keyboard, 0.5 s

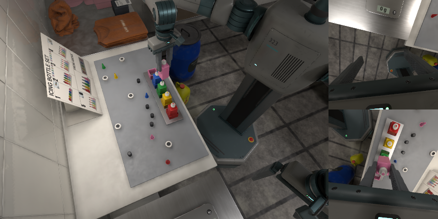R 9 628 584, 0 100 -1, -84 0 -54, 39. L 342 579 40, 0 100 0, -69 0 73, 128. Base. Camera 876, 2 87 49, 100 -2 0

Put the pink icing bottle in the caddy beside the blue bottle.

R> a48 f42 w103 e8 x8
